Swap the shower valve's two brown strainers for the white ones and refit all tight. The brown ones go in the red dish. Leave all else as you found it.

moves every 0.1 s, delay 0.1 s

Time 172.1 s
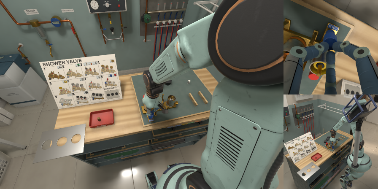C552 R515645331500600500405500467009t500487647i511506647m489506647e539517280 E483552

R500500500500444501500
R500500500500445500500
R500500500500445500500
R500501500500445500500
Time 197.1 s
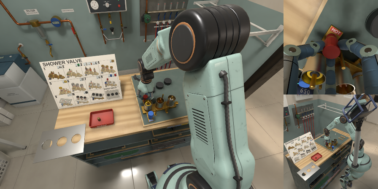C552 R508653361500600500596500529025t500480646i519512646m484509646e532531302 E483552

R500499501500494500500
R500499501500493500500t500530481i463476468
R500498501500493500500m537482469
R500498500500493500500
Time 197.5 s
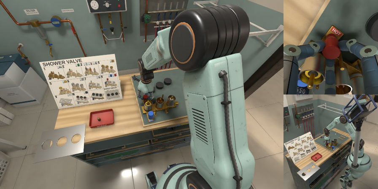C552 R508653361500600500593500536024t500480646i518513646m483508646e532531302 E483552

R500498500500494500500i465474469
R500498500500494500500
R500498500500493500500i466472469m539485469
R500498500500492500500
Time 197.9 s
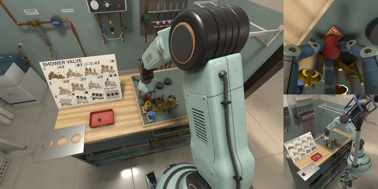C552 R508653361500600500589500545024t500480645i516514646m482506646e532531302 E483552

R500498500500492500500
R500498500500493500500i468470469m541487468
R500498500500493500500
R500498500500492500500i469469469m541489468
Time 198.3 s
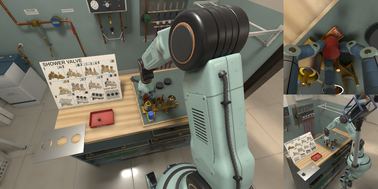C552 R508653361500600500584500554024t500480645i515515646m482505646e531531302 E483552

R500498500500492500500
R500498500500493500500i469468469m541489469
R500499500500495500500
R500499500500497500500
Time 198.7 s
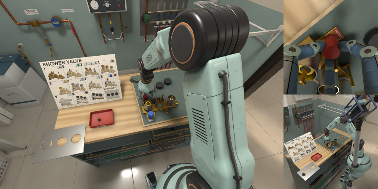C552 R508653361500600499579500562024t500480645i517513646m483507646e531531302 E483552

hold
hold
hold
hold
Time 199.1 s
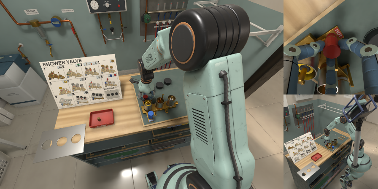C552 R508653361500600500577500563024t500480645i520511646m486509645e531531302 E483552

Rt500516492i479485488m521491488
Rt500499500i499500500m500499500
Rt500498500i501501500m498501500
Rt500496500i503501500m497502500
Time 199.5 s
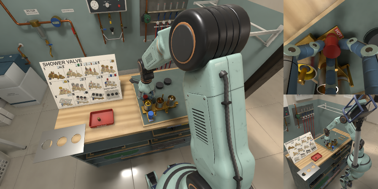C552 R508653361500600500577500564028t500478646i521513647m483509646e532531302 E483552

Rt500495500i505502500m494505500
Rt500494501m494506500
R500500500t500497501i501501500m494507500
Rm495506500
